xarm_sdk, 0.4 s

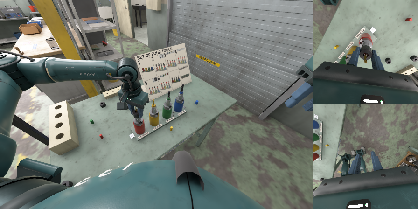R 393 -323 1103, 0 0 -100, -12 -99 0, 31. L 400 169 937, 0 0 -100, 25 97 0, 33. Base. Head 12 46. Camera 108 16 1318, 68 14 -72, 21 -98 0
right.set_servo_cartesian([393.2, -323.1, 1103.4, 179.7, 0.1, -6.9])
right.set_gripper_position(237)
left.set_servo_cartesian([399.7, 169.1, 936.6, -179.9, 0.3, 165.8])
left.set_gripper_position(257)
base.move(0.0, 0.0, 0.0)
head.move(11.9, 45.9)

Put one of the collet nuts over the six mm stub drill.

right.set_servo_cartesian([393.3, -322.7, 1103.7, 179.7, 0.1, -6.9])
left.set_servo_cartesian([400.6, 170.1, 935.5, -179.8, 0.2, 117.3])
left.set_gripper_position(189)
head.move(11.8, 45.8)
